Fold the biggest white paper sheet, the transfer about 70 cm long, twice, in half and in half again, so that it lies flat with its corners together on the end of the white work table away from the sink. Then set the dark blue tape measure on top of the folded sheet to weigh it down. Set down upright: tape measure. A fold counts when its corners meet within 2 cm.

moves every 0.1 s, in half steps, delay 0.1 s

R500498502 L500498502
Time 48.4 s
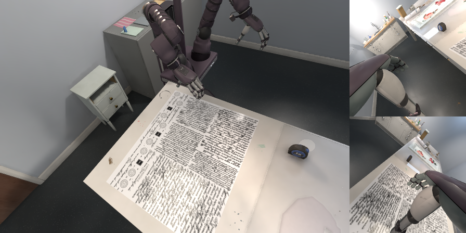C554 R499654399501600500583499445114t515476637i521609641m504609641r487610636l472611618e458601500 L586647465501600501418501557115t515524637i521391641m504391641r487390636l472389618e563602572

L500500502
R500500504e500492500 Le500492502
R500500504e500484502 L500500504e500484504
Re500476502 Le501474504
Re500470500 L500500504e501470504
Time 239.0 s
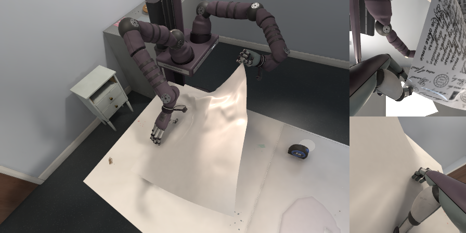C554 R462714375499600498442497419114t517451620i521634623m504634622r488634619l469634600e436593447 L566641423454443432583499445000t509466640i516457642m507462565r491464558l477465552e609638531

R467500522t499501501 L504538497507500511500
R467500522 L504540499507498511500
R465500524m499499501e500484514 L502542496507498511500
R465500524 L504544497507500511500
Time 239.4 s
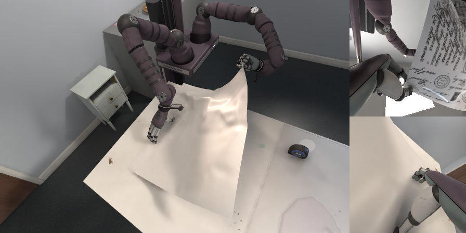C554 R457714378499600498442497419114t517451620i521634623m504634623r488634619l469634600e436591450 L567647422457443430583505445000t509466640i516457642m507462565r491464558l477465552e609642530

R463500526t499501501 L505546495507500511500
R465500526 L504546497507500511500
R464500528m498499501 L505546495509500511500
R464500528 L504548497509500511500
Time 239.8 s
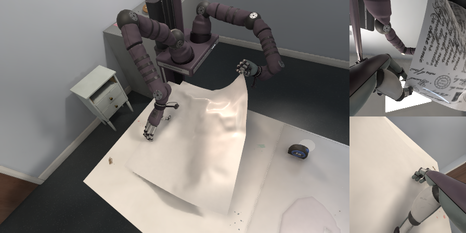C554 R451714382498600498442497419114t516452620i521633624m504634623r488634619l469634600e436587454 L568656420461444427583514445000t510465640i516457642m507462565r491464558l477465552e607651528

R462500528 L503548494509500511500
R463500526 L502544496507500511500
R463500524 L503542494507500511500
R465500524 L503540494507498511500
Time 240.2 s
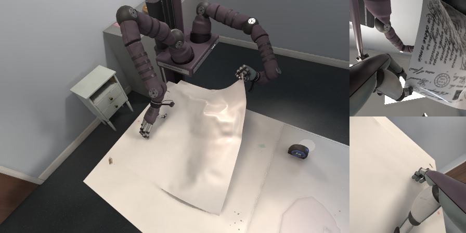C554 R445714386498600497442497419114t516452620i521633624m503634623r488634619l469634600e436584457 L569665419465445424581523446000t510466640i516457642m507462565r491464558l477465552e605658527

R469500524 L502538496507498511500
R471502525m500498501 L502536498507500509500
R473500521t499501502 L504534499505500509500
R475500519 L502530498505500507500
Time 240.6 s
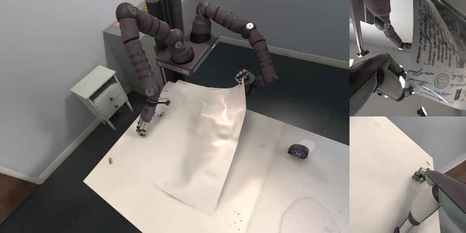C554 R440714389498600497442497419114t516452620i521633624m503634623r488634619l469634600e436583459 L570671417469446422580529448000t510465640i516457642m507462565r491464558l477465552e603662526

R478502517 L502526498503500506500
R482502516t497501500m500498501 L502518498503500506500
Rt496501500
R493502507t496501500
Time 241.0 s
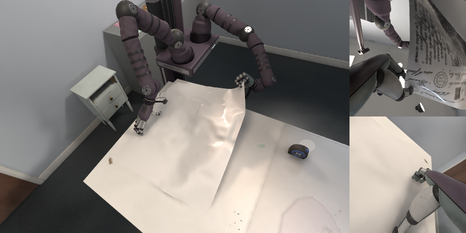C554 R436713391499600498441498419114t518452621i521633624m503634623r488634619l469634600e436582461 L570676417470447421578534448000t510465640i516457642m507462565r491464558l477465552e600667525

Rt497501500 L500498502
hold
Rt497501501
Rm501498501
